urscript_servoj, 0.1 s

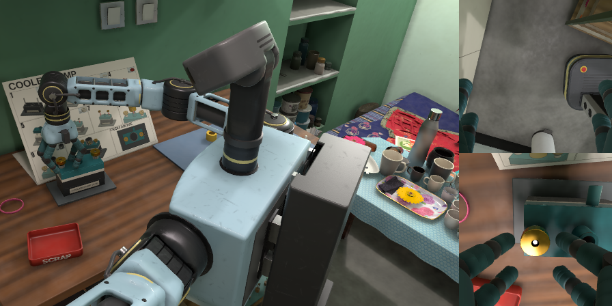R joints 88 16 -83 57 -96 95 -24, 591 -104 115, 0 0 -100, -42 -91 0, 37, tips 18 -26 131, 19 26 131, -19 25 131, -19 -26 131. L joints 30 119 -26 111 -64 88 -83, 337 472 221, 0 0 -100, 0 -100 0, 112, tips 19 66 131, 19 -66 131, -19 -66 131, -19 66 131. Torso joints 632. Base. Camera -160 576 811, 32 -78 -55, -89 -44 11
servoj([1.5373, 0.2720, -1.4421, 0.9949, -1.6677, 1.6512, -0.4254]) # right
rq_move(172) # right
set_thumb([0.018, -0.026, 0.131]) # right
set_index([0.019, 0.026, 0.131]) # right
set_middle([-0.019, 0.025, 0.131]) # right
set_ring([-0.019, -0.026, 0.131]) # right
servoj([0.5287, 2.0849, -0.4486, 1.9400, -1.1111, 1.5360, -1.4562]) # left
rq_move(0) # left
set_thumb([0.019, 0.066, 0.131]) # left
set_index([0.019, -0.066, 0.131]) # left
set_middle([-0.019, -0.066, 0.131]) # left
set_ring([-0.019, 0.066, 0.131]) # left
set_torso([0.632])
set_base([0.000, 0.000, 0.0000])

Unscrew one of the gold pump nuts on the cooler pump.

servoj([1.5378, 0.2185, -1.4363, 0.9147, -1.6781, 1.6527, 0.0448]) # right
set_thumb([0.018, -0.027, 0.131]) # right
set_middle([-0.019, 0.026, 0.131]) # right
set_ring([-0.019, -0.025, 0.131]) # right
set_base([0.000, 0.000, 0.0003])
